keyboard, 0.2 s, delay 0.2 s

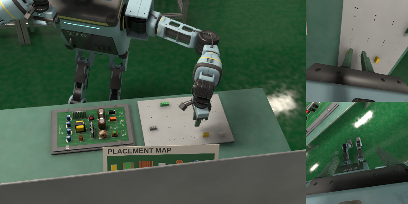R -409 1118 1334, 0 100 0, -98 0 19, 110. L 263 1322 1021, -1 100 0, -16 0 99, 24. Base. Camera 2267, 4 76 65, 100 -6 0

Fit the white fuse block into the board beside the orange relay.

L> d43 f21 s2
